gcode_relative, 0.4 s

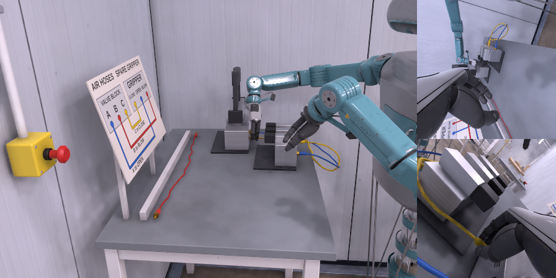R 503 -428 938, 5 0 -100, 16 99 0, 12, tips 16 33 125, 21 60 126, 4 60 126. L 494 148 1133, 59 -16 -79, 27 96 0, 26, tips 15 -26 124, 21 -68 125, 4 -67 125. Base. Camera 720 1081 1520, -1 -93 -36, -100 3 -5

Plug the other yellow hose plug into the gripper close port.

T1 G91 G1 X-11.4 Y2.4 Z-3.1 A0.0 B0.5 C0.0 S18.1
T1 M100 (thumb) 0.3 -3.2 0.5
T1 M100 (index) 0.2 3.6 0.3
T1 M100 (middle) 0.0 3.9 0.4
T2 G91 G1 X0.0 Y0.0 Z0.0 A0.0 B0.0 C0.0 S26.3
